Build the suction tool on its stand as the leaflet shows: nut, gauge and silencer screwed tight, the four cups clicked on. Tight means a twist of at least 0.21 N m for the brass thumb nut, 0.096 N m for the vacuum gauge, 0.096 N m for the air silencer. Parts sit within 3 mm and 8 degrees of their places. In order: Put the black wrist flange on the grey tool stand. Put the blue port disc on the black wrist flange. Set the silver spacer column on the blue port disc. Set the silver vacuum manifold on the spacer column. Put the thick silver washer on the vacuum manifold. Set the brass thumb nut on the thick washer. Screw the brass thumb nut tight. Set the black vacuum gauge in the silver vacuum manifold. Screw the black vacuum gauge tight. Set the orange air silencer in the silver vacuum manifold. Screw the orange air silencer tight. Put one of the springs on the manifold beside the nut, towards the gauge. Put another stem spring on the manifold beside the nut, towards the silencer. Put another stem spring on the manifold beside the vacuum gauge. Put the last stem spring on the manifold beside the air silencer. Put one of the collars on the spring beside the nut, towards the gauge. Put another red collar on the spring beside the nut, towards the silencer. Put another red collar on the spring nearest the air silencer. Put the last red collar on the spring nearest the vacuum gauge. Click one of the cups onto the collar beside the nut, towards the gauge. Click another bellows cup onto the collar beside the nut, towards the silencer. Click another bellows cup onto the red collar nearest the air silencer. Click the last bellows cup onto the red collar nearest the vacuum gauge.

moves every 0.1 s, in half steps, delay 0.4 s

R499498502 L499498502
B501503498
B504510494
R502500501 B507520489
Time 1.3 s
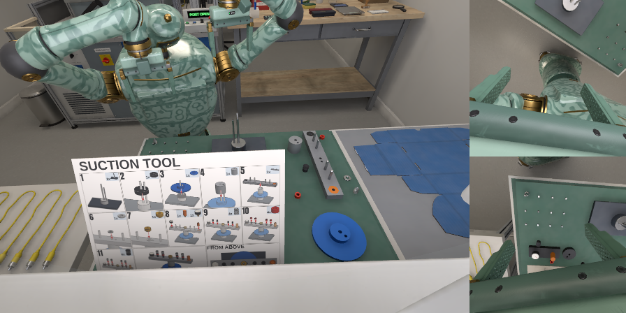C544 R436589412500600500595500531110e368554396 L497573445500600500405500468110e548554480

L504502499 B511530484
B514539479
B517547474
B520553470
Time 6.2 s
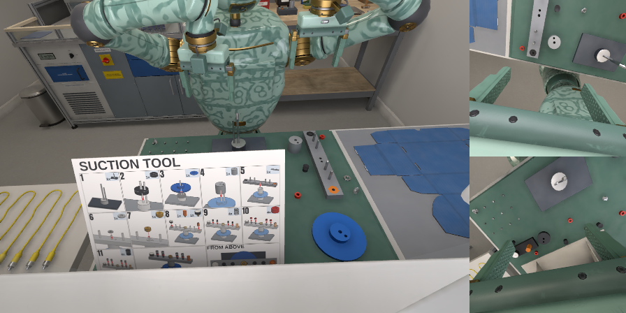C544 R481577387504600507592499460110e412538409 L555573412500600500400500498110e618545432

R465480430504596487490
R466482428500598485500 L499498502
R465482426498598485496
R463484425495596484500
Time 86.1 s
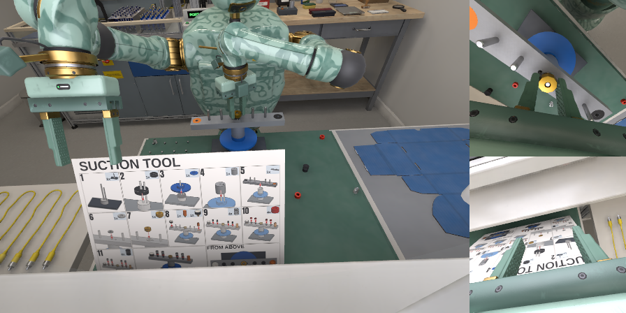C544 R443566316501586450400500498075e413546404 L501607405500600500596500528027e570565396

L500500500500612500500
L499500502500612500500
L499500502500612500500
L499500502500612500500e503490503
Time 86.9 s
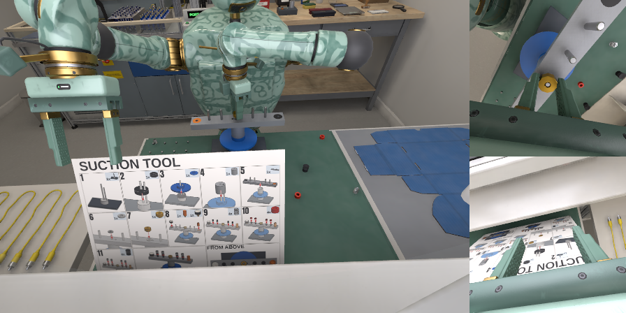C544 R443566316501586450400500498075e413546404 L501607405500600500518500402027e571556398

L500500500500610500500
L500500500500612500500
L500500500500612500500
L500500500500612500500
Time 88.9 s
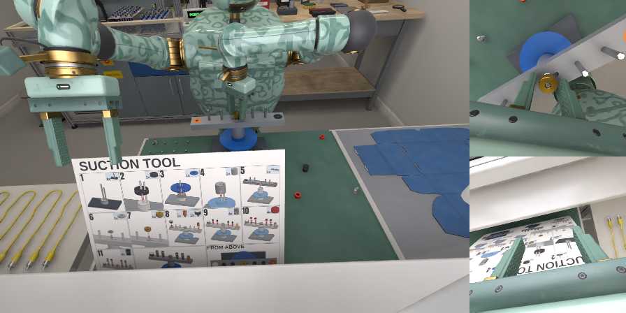C544 R443565316501586450400500498075e413546404 L501607405501600500422501562035e572547401

L499498502500388500500
L499498502500388500500
L500500500499388502500e500522492
L500500500499388502500
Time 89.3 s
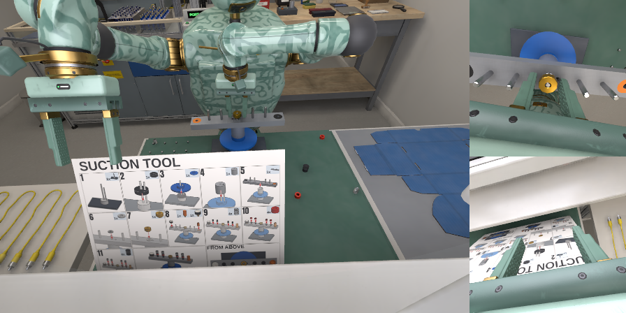C544 R443565316501586450400500498075e413546404 L501607405501600499401501488035e572550400

L499500502500388500500
L499498502500388500500
L499498502500388500500
L502500501500390500500
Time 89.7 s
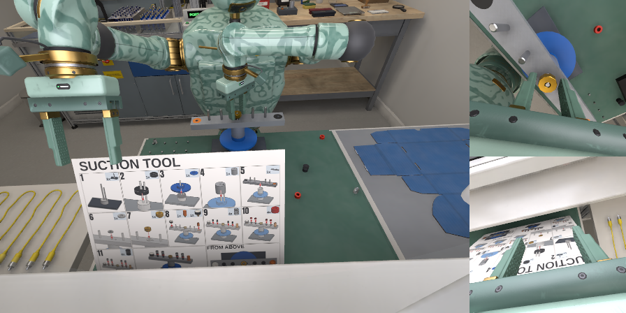C544 R443566316501586450400500498075e413546404 L501607405500600500443500418035e572553399

L502500501500390500500
L499498502499388502500
L499498502500388500500e498524493
L501500503500388500500
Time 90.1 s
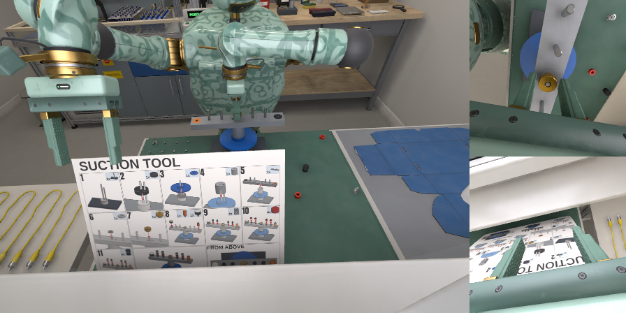C544 R443565316501586450400500498075e413546404 L501607405501600500522500402035e571556398

L499500502500388500500
L499500502500388500500
L500500500500388500500
L502498501500388500500e494528494
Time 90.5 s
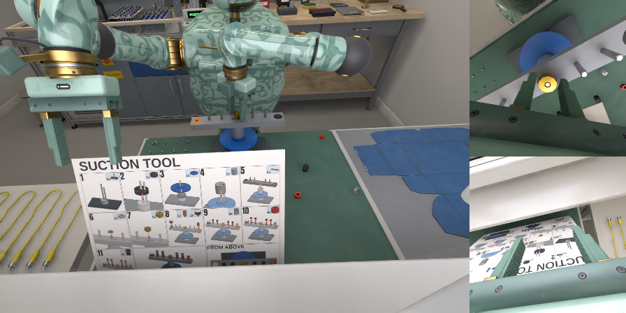C544 R443565316501586450400500498075e413546404 L501607405500600500587500451035e571561397

L501500503501390498500
L499500502501390498500
L499498502500388500500
L499498502500412500465
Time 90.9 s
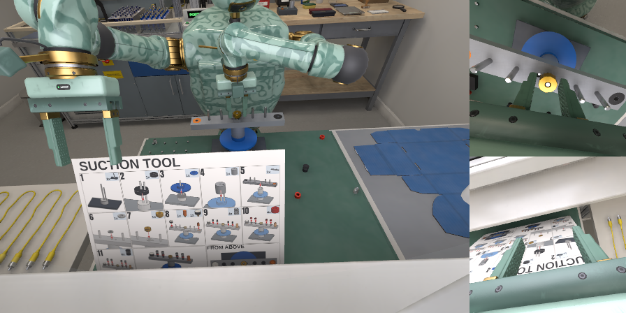C544 R443565316501586450400500498075e413546404 L501607405500600500595500533035e570566395

L500500500500458500500
L500500500500490500500
hold
L499500502500526500500
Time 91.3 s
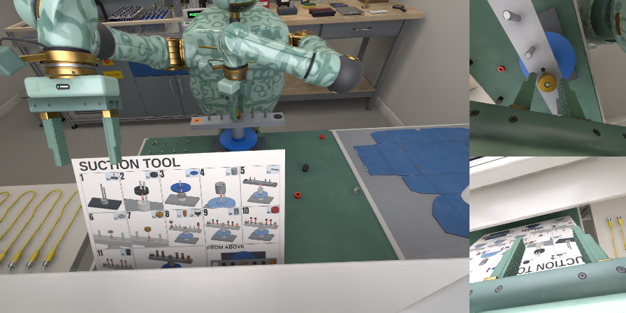C544 R443565316501586450400500498075e413546404 L501607405500600500545500589033e569571395

L499500502500570500500
L499500502500602500500e503480503
L499500502498612499500
L501500503498612499500
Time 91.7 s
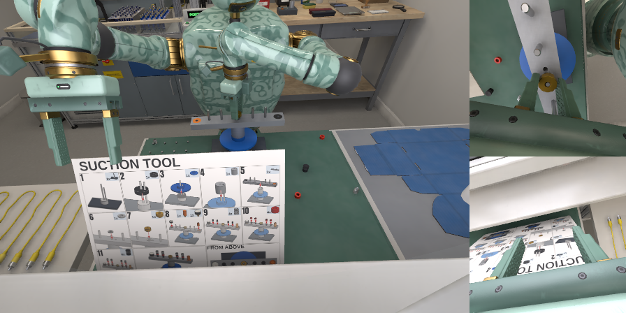C544 R443565316501586450400500498075e413546404 L501607405500600500547500588027e569571395

L499500502498612499500
L499502502500612500500
L499502502500612500500
L499502502500612500500
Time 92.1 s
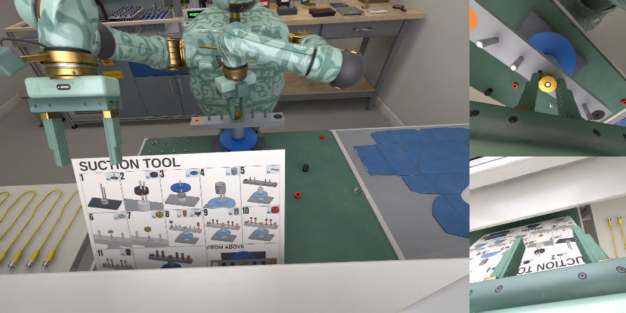C544 R443566316501586450400500498075e413546404 L501607405500600500596500528027e570565395

L501502503500612500500
L499502502500612500500e501486504
L499502502498612499500
L500502500498612499500
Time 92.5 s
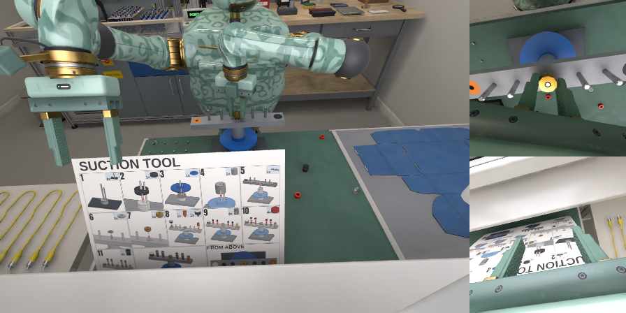C544 R443566316501586450400500498075e413546404 L501607405500600500585500447027e571560397

L500502500500612500500
L500502500500612500500
L500502500500612500500
L500502500500612500500
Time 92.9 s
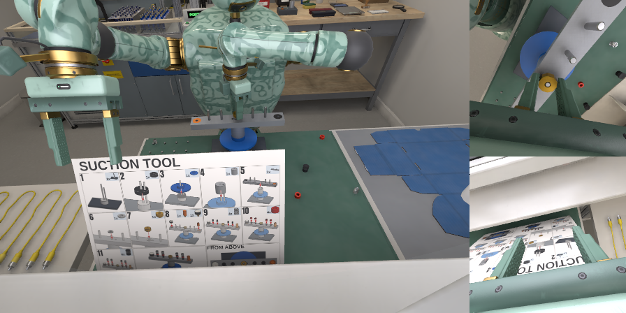C544 R443565316501586450400500498075e413546404 L501607405500600500518500402027e571556398

L500502500498612499500
L500502500498612499500e499494502
L500502500500612500500
L500502500500612500500
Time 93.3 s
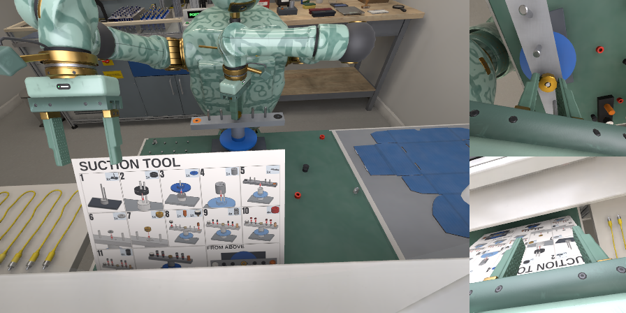C544 R443565316501586450400500498075e413546404 L501607405500600500439500421027e572552400

L500502500498612499500
L500502500498612499500
L500502500500612500500
L500502500500586500500
